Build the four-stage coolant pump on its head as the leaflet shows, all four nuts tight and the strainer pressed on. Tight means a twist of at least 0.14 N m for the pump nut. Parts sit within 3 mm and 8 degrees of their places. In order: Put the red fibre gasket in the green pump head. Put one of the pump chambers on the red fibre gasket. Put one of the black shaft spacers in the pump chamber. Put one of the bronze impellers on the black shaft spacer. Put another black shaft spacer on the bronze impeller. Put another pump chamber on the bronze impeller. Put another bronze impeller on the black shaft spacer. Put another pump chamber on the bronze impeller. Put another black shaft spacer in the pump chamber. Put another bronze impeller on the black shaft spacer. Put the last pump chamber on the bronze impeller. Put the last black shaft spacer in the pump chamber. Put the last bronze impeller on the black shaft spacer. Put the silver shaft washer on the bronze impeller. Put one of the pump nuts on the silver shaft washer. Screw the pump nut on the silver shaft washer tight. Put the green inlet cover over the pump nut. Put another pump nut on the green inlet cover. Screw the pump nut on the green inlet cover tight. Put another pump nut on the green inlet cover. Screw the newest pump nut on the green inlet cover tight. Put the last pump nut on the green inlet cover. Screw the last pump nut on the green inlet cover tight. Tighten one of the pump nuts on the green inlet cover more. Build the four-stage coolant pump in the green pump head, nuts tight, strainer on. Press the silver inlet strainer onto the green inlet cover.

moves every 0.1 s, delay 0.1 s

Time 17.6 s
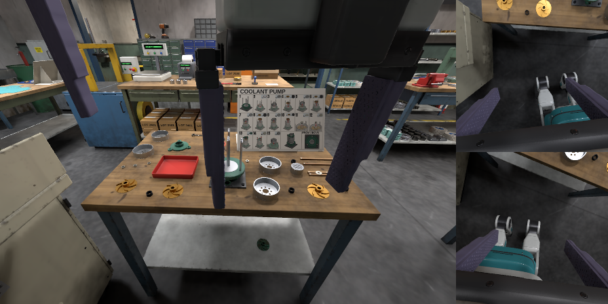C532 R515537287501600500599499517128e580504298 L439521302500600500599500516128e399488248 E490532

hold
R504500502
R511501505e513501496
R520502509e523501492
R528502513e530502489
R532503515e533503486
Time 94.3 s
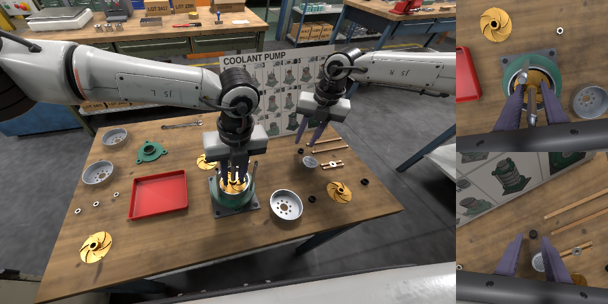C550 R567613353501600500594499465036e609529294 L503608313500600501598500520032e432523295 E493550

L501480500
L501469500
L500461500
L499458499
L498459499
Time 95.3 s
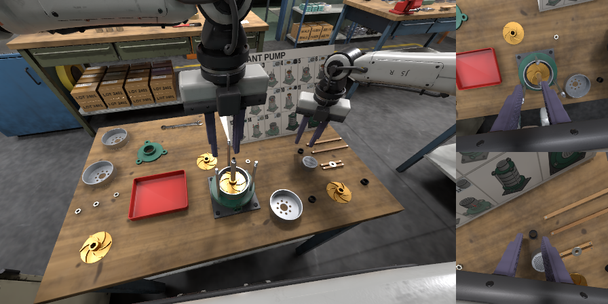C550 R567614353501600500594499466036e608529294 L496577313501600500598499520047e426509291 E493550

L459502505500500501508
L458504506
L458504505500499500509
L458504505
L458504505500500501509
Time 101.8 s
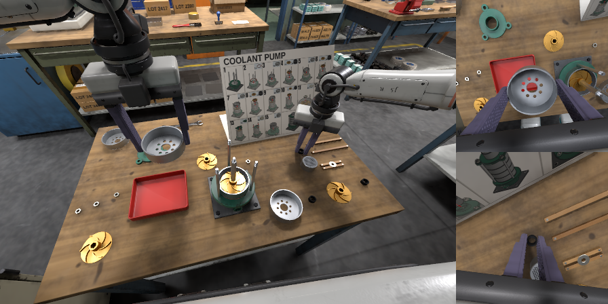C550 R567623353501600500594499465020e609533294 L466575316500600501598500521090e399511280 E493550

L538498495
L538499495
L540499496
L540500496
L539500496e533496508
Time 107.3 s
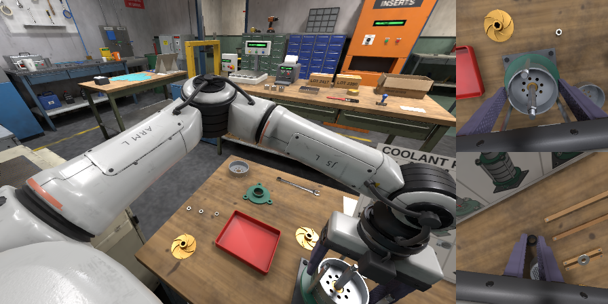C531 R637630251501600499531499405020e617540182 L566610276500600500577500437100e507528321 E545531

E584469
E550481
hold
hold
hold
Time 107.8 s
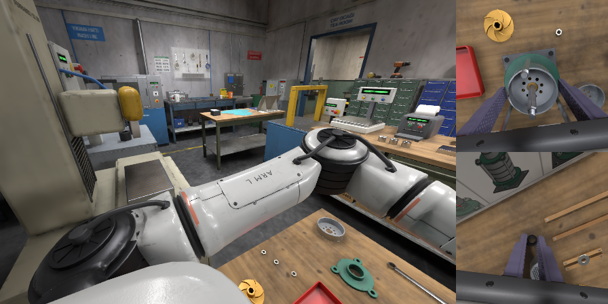C523 R635633199501600499495499400020e592543143 L578613249500600500549500413100e540531312 E566523

hold
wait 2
E498501
E484506
E459516
E427528
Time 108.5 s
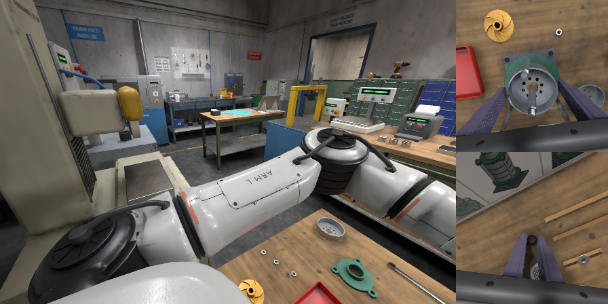C524 R637633207501600499501499400020e597542148 L577613253500600500554500416100e535530314 E562524

E397539
E372548
E357554
E352556
E358554
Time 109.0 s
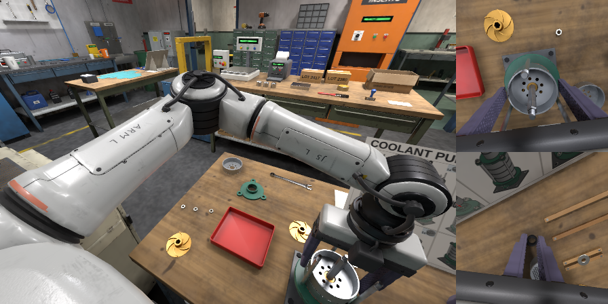C537 R625628289501600500557499418020e625537217 L550608293500600500592500461100e481525320 E528537

E374548
E400538
E433525
hold
hold
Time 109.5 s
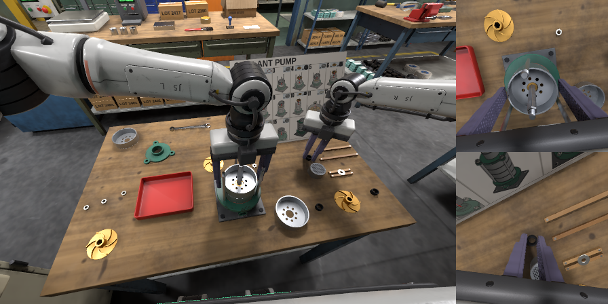C550 R571624350501600500593499463020e610533291 L506604312500600500598500518100e434521297 E495550

hold
hold
hold
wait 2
R500494500 L501491500
R500485501 L501480500
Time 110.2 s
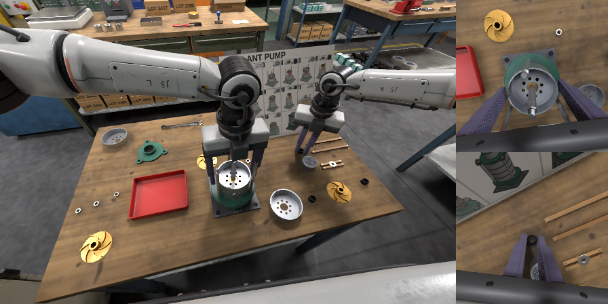C550 R567623352501600500594499466020e609532294 L503602313500600500598500521100e432520295 E493550

R500473501 L500470500
R499465501 L499464500
R498462500 L499459500
R496464498499500500500 L498460500500500500497
R491467494499498500500 L492468497500499500507
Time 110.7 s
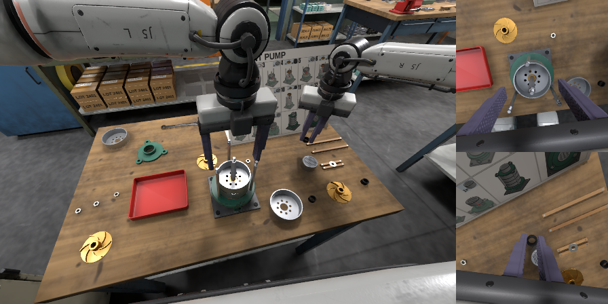C550 R567607353501600500594499465020e610527293 L503584313500600501598500521100e431513293 E493550

R485471490499496500500e498485499 L484477493500498500490e486485492
R480474487500494500500 L474489489500497500500
R476477485500493500500 L466498485500496501484
R476478485500493500500 L463503483499496501500
R476477485500494500500 L462504483499496500478
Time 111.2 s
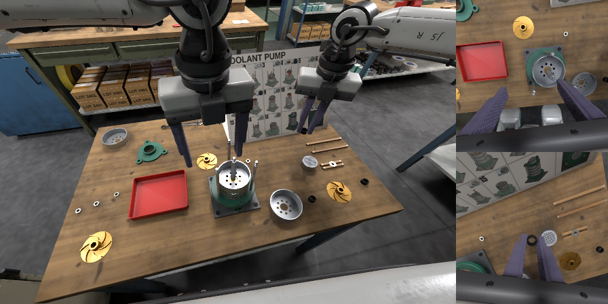C550 R557592346501600500597499475020e609520292 L490576307500600501596500526084e420507288 E493550

R476476484499493500500 L462504483499495500500
R475477484499493500500 L462503483499495501492e465500481
R476478485499493500500 L462501484499496501500
R476480485500493500500e489486503 L462500484499496500492
R474482484500493500500 L462501484500496500500
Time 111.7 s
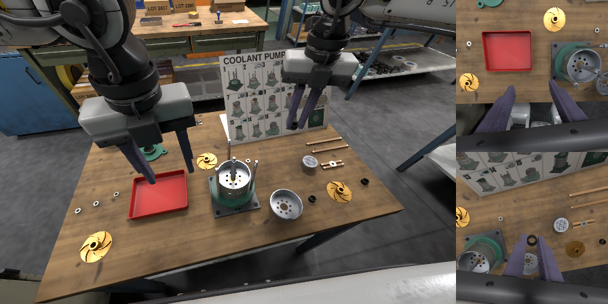C550 R542578337501600500599499489020e603513294 L467578297501600501594499535057e394509276 E493550

R473485483499493500500 L463502485500496501492
R472490482499493500500 L463502485499496501500
R471495481500493501500 L462502485499495501492
R469498480500493501500 L461503484500495501500e472509464
R469500479500493500500e481492507 L462503483500496501495
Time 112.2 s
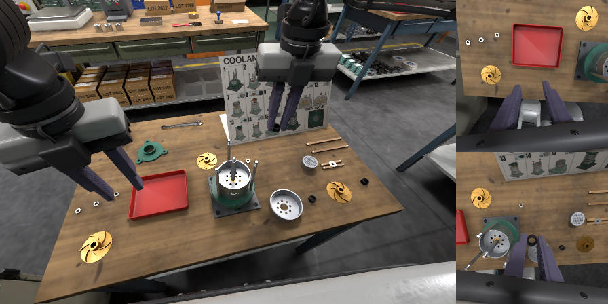C550 R526573327501600500600499503020e595508297 L446579289500600501590499543041e377514258 E493550

R469500480500492500500 L464506483499497500500
R469499481499492500500 L465510483499497500500
R469500481499492500500 L467518484
R470501481500493501500 L470523486
R475505484500494501500 L471526487
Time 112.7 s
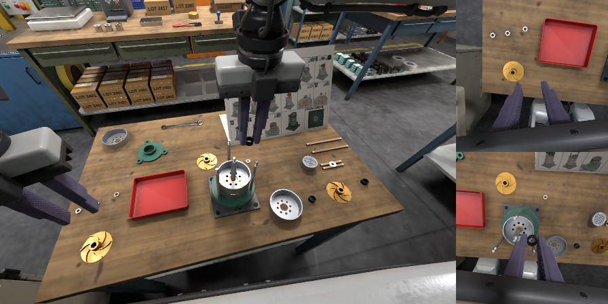C550 R511573317502600500599498516020e585506301 L429585280501600501588499547036e367523240 E493550

R482508489500496501500 L472527488
R490511494500498500500e492501502 L476530490
R497513498 L483531492
R500509500 L491532496
L497531499
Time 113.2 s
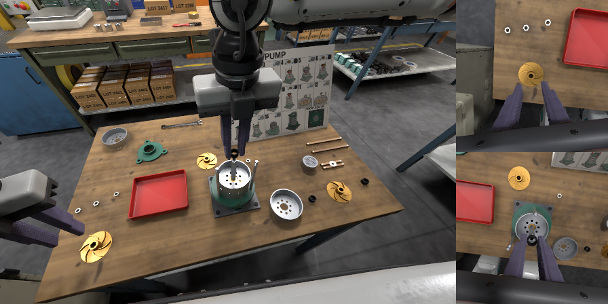C550 R504578313501600501598499521020e578506303 L416603275501600500588499547036e363534222 E493550

L500525500
L501517500
L501508500
hold
L500500500
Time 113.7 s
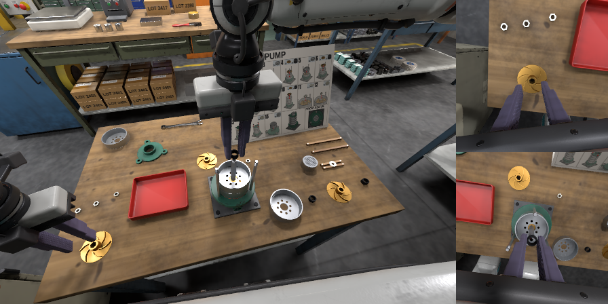C550 R504578313501600500598499521020e578506303 L416611275500600500588500547036e363536222 E493550

hold
R500500499
R500501498
R499503497
R499506498
R500508498
R500508499
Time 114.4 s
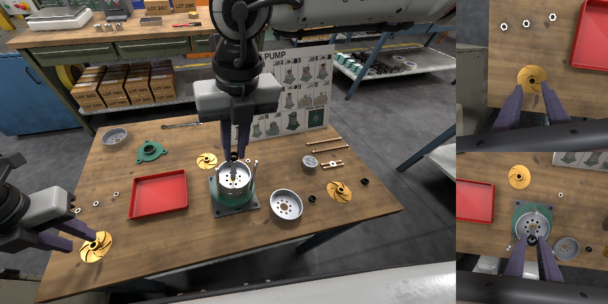C550 R504579312501600501598499521020e578507303 L416611275500600500588500547036e363536222 E493550

R500508500
R500508500
R500507500
R500505499
hold
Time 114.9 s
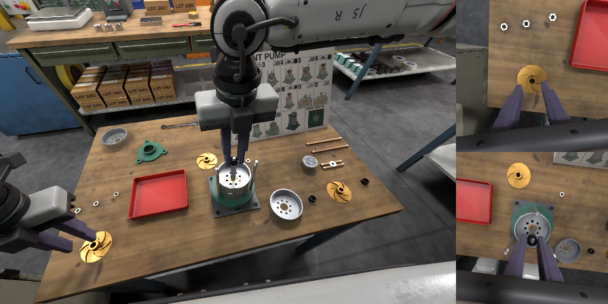C550 R504584312501600501598499521020e578509304 L416611275500600500588500547036e363536222 E493550

hold
R500500500
R500500501
hold
hold
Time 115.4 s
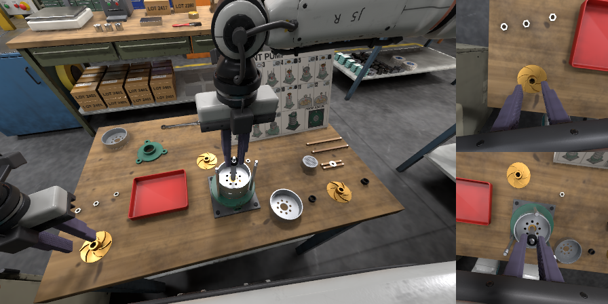C550 R504584312501600500598499521020e578509304 L416611275500600500588500547036e363536222 E493550

hold
hold
R499499501
R499499502
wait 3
R500501501
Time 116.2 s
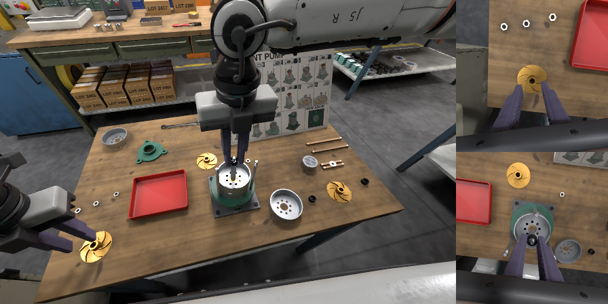C550 R504584312501600500598499521020e578509304 L416611275500600500588500547036e363536222 E493550

R500502501
R500504500
R499504500
R499504500
R499504500
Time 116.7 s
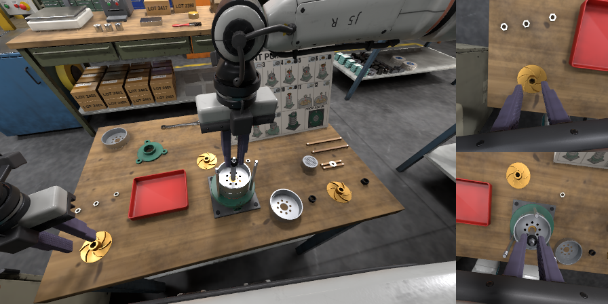C550 R504585312501600500598499521020e577510305 L416611275500600500588500547036e363536222 E493550

R499504500
R500503500
R500502500
hold
hold
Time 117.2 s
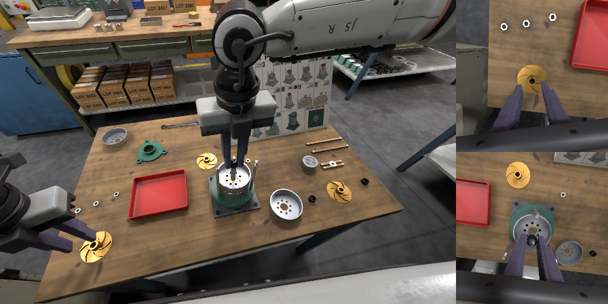C550 R504587312501600500598499521020e577511305 L416611275500600500588500547036e363536222 E493550

R499504500
R499508500
R500513500e499503501
R500516500
R500518500
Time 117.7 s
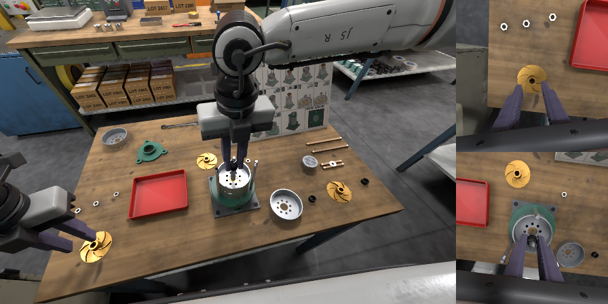C550 R504590312501600500598499521020e577512305 L416611275500600500588500547036e363536222 E493550

R500519500
R500517501
R500515501
R500512501
R500508501
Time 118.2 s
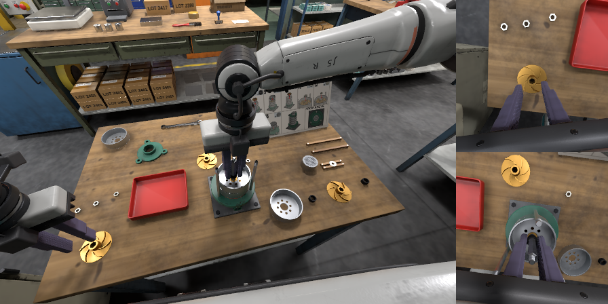C550 R504600312501600500598499521020e577516307 L416611275500600500588500547036e363536222 E493550

R500506500
R500504500
R499503500
R499502500
hold
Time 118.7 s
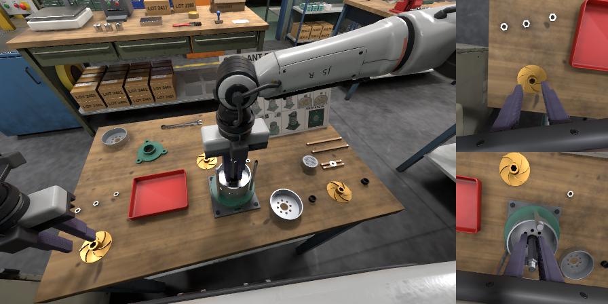C550 R504603312501600501598499521020e576518307 L416611275500600500588500547036e363536222 E493550

hold
R499503500
hold
R499503499
hold
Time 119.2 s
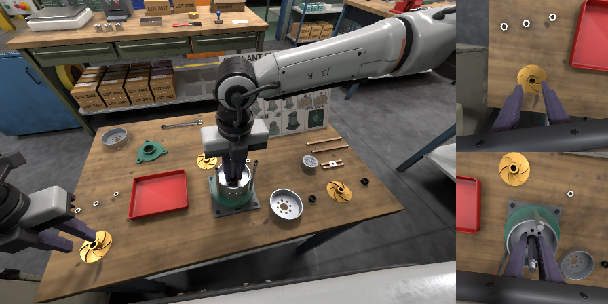C550 R504603312501600501598499521020e576518308 L416611275500600500588500547036e363536222 E493550

hold
hold
R499503500499500501510
R499501500
R499501500500500500500
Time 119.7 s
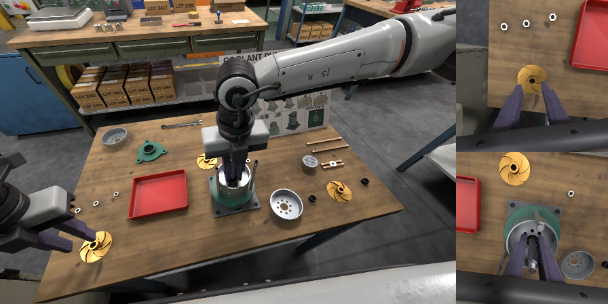C550 R504603312501600500598499521020e576518308 L416611275500600500588500547036e363536222 E493550

hold
hold
hold
hold
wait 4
Le500494502
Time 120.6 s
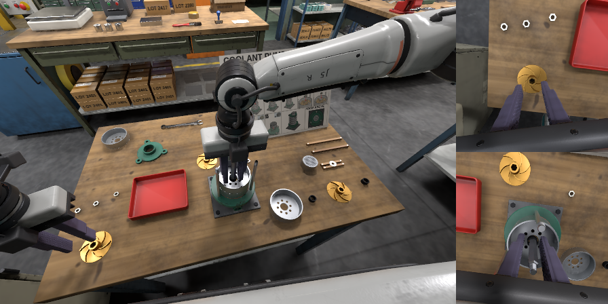C550 R503604312501600500598499521030e576518308 L416611275500600500588500547036e363536222 E493550

hold
hold
Le500494501
Re501501499
Le501492502
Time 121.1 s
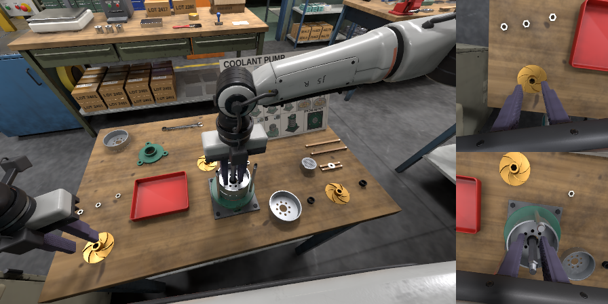C550 R503606312501600500598499521030e575519308 L416614275500600501588500547036e363536223 E493550

Re501502498
Le501487502
Re501503498
Le501490502
Re502503498
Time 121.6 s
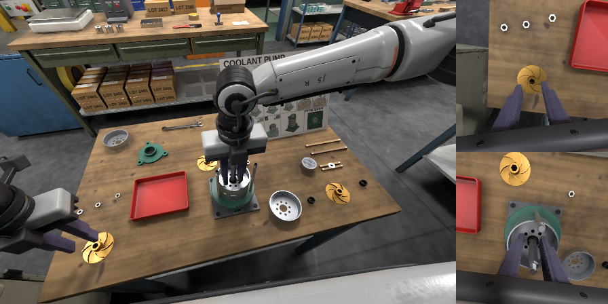C550 R503606312501600500598499521030e575519308 L416613275500600500588500547036e363532223 E493550

Le501495501
hold
hold
R500492500
R500482501
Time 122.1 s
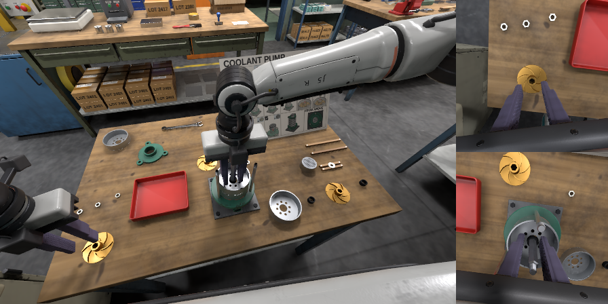C550 R503605312501600500598499521030e576519308 L416614275500600500588500547036e363531223 E493550

R500471501
R501464501
R501461500
R501462500500500500505
R502465500500501500500e503482493
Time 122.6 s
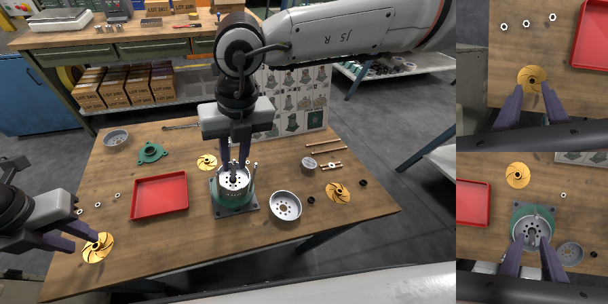C550 R504586312501600501598499521030e578511305 L416614275500600500588500547036e363531223 E493550

R504470499499503500511
R510481496499508500500
R517492494500514500510
R521498494500517500500
R522500494500518499510
